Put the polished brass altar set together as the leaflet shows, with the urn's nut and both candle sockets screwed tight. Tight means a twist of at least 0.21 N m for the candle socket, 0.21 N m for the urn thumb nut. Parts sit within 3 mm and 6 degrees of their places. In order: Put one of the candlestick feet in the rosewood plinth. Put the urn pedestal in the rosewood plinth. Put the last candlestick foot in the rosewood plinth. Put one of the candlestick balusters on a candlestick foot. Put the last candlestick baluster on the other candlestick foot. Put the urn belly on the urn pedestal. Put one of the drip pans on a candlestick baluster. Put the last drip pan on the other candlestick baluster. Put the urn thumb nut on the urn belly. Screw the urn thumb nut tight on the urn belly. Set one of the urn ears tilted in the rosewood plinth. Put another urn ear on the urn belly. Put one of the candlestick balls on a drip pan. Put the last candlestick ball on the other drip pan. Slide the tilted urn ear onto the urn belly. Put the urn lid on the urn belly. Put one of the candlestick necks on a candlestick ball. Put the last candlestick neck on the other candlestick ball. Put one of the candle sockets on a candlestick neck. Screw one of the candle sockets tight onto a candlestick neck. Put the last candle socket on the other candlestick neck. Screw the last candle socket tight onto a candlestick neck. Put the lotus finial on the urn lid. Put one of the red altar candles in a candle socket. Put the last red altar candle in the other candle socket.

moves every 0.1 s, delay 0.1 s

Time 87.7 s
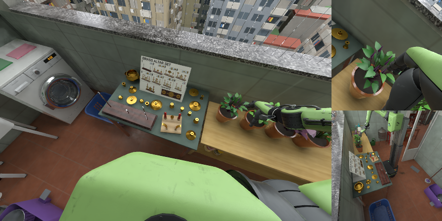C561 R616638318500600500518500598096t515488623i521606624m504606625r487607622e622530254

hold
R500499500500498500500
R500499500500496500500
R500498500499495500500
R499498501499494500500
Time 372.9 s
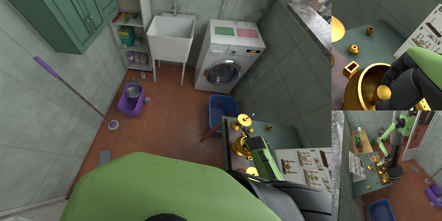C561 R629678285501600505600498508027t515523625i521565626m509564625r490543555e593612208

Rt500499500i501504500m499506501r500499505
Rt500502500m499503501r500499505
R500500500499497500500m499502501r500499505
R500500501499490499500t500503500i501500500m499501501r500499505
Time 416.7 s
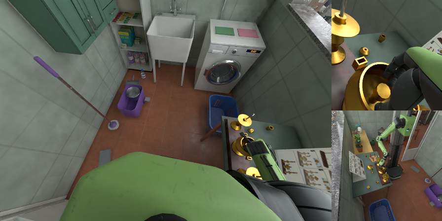C561 R628677284504600503595496530043t515519624i524581625m506572625r490540566e596608204

Rt499488500m500516501
Rt499487500m500518501
Rt499486500m500519501
Rm499520501
Rt499485500m499521501
Rt499484500m499522501
R500502499t499483500m499523501
Rt499483499m499524500
Rt500482499m499524500
R501502500500499500500t500480499m500524499
R502502500500498500500t500477499m500525499
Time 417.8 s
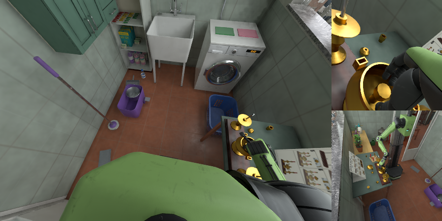C561 R628677285504600503595496530041t514521624i524579626m506575625r490540566e596609204

Rt501475499
Rt501474498m501525499
Rt501473498m501526499
Rt502471498m501527500
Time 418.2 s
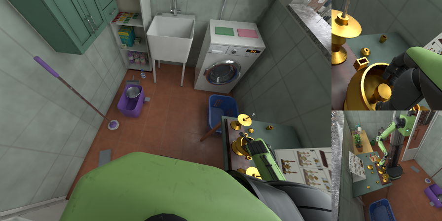C561 R628677285504600503595495531041t514521624i524579626m505576625r490540566e596609204

R502502499499499500500t501469498m501528500
R501502498499498500500t501468497m501530500
Rt501471497
Rt501473496m501532499
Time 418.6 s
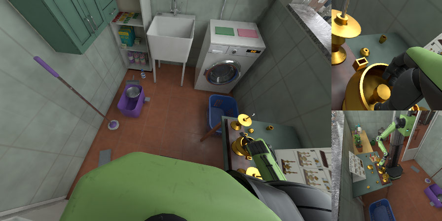C561 R629677285504600503595495532043t516518625i524579626m506574624r490540566e596608204

Rt501475497m500533499
Rt501477497m500534499
Rt501478497
R500504498500498500500t501479498
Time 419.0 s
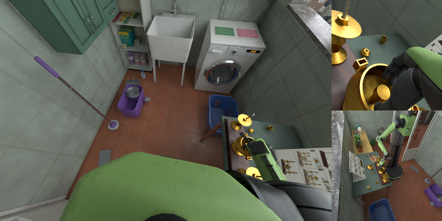C561 R628677285504600503594495533042t516521624i524579626m507576625r490540566e596608204

R501504499499496500500t502480498
R502504499499496499500t503480498
R504504498
hold
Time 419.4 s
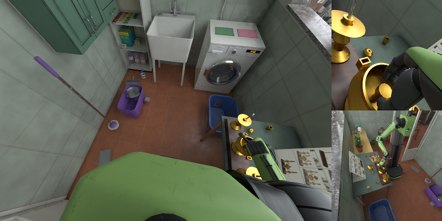C561 R627677286504600502593495536037t515528621i524579626m506583626r490540566e596608204

Rt504474501m501524498
Rm501522498
R508502497t506472502m502520498
R508499496
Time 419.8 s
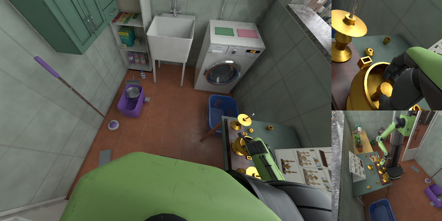C561 R626677286504600502593496537035t515532620i524579626m505586626r490540566e595609205

R508496495m503516499
R508493496500500498500t506471501m503515499
R507491497m502513499
Rm501513499
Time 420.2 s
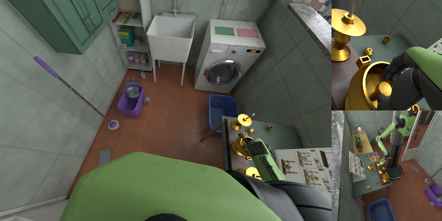C561 R626677284504600501593496536036t518531620i524579626m508585626r490540566e595608203

Rm500512499
Rm499505500
Rt499483500m499502500
R503499498499496499500t497485501m499501501
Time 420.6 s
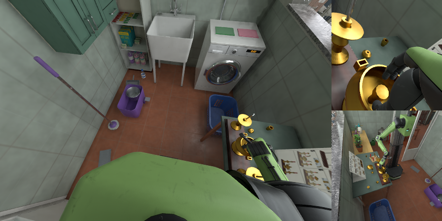C561 R627675284506600502593494536051t521518621i524579626m508589625r490540566e597606202

R503499498497487497500t496487500m499500501
R503499498494476494500t495488500m499499501
R502500499490465491500t493490499m499498500
R500501499489460489500t494491500m499497500
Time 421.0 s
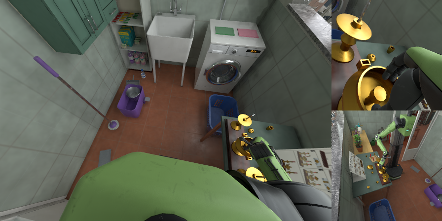C561 R628674284511599498581492558055t519513621i524579626m506586626r490540566e600603201

R499501499491461489500t495493500m500496500
R500503498493468491500t495493500m500495499
R500504498496478493500m501496499
R501506499498487496500t499499502i500495500m500493499
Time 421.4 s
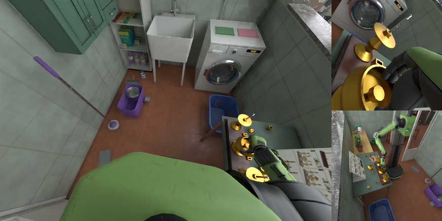C561 R628674284527596496542492590053t515512621i524579626m506582626r490540566e604596198

R502509499t500506503m500489500
R502510498i500494500m500493500
R502508499t501505501i500494500m500495500
R502506501t502500501i500494500m500495500
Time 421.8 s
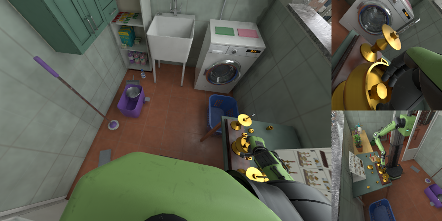C561 R628676284529596497535492593037t513521624i524574626m506572625r490540566e603597197

R502505502t502502501i500494500m500495500
Rt501503501i500499500m500495500
Rt501505500m500495500
Rt500506500m500495500
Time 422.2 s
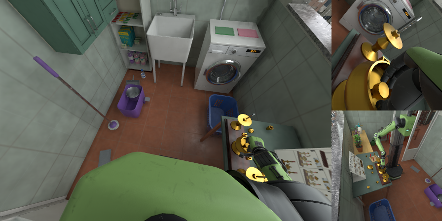C561 R628678284529596497535492593030t515524625i524570626m506567625r490540566e602598197

Rt500506500m500500499
Rt500505500m500501500
Rt500503500
Rt501511496i499493498m500492498r500500499
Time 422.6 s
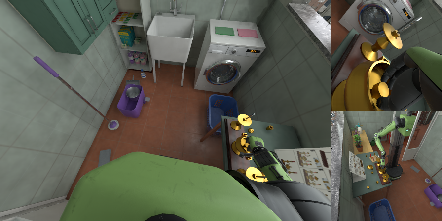C561 R629678284529596497535492593025t515529625i524571626m506567625r490540566e602598197

Rt502521492i498487497m500487495r500500497
Rt503530487i498482495m499482493
Rt503530487r500500497
Rt504531486r500500497
